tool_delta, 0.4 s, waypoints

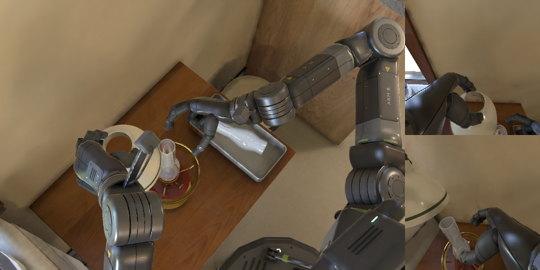R 13 925 364, -52 71 -49, -70 -2 72, 69, tips 15 5 125, 24 89 125, 7 89 125, -10 40 64, -21 40 56. L -109 757 278, 22 80 56, 93 0 -37, 48, tips 15 -13 125, 23 -76 125, 6 -77 125, -10 -43 56, -22 -42 51. Camera 1933, 6 93 37, 100 -6 0

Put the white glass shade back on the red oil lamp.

R451500426500500500501t500499500i500500500m500500500r500500502l500500503 L549556548490499514485t502482497i500508499m500509498r500500500l501500500
